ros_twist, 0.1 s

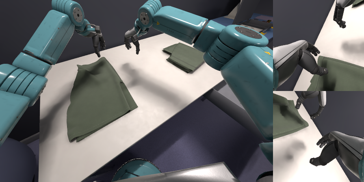R 734 -61 928, 16 -10 -98, 80 60 7, 56, tips 15 11 124, 21 82 125, 4 83 125. L 743 124 928, 0 0 -100, -98 22 0, 64, tips 15 -7 125, 21 -87 125, 4 -87 125. Base. Head -8 52. Camera 211 -10 1202, 61 -8 -79, -14 -99 0

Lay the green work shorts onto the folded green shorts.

right_twist: {linear: {x: 0.000, y: 0.000, z: 0.000}, angular: {x: 0.00, y: 0.00, z: 0.00}}
right_gripper: {position: 0.056}
right_thumb: {thumb_x: 0.000, thumb_y: 0.000, thumb_z: 0.000}
right_index: {index_x: 0.000, index_y: 0.000, index_z: 0.000}
right_middle: {middle_x: 0.000, middle_y: 0.000, middle_z: 0.000}
left_twist: {linear: {x: 0.000, y: 0.000, z: 0.000}, angular: {x: 0.00, y: 0.00, z: 0.00}}
left_gripper: {position: 0.065}
left_thumb: {thumb_x: 0.000, thumb_y: 0.000, thumb_z: 0.000}
left_index: {index_x: 0.000, index_y: 0.000, index_z: 0.000}
left_middle: {middle_x: 0.000, middle_y: 0.000, middle_z: 0.000}
cmd_vel: {linear: {x: 0.049, y: -0.112}, angular: {z: 0.29}}
head: {pan: 0.00, tilt: 0.00}
